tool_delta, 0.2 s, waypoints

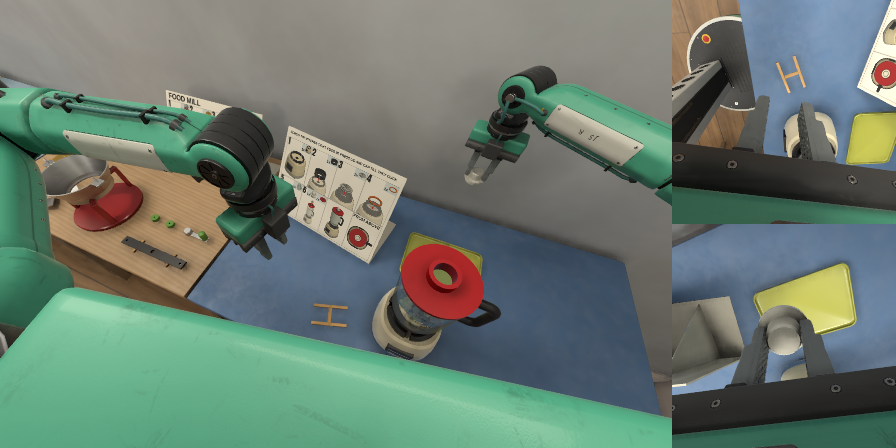R 357 463 488, 0 100 0, 85 0 -53, 30. L -112 401 238, 2 100 0, 60 -1 80, 28. Base. Head 12 54. Camera 1568, 0 82 58, 100 0 0

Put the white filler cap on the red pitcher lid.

R480507451500499500470 L500500500 B500500500 E501500
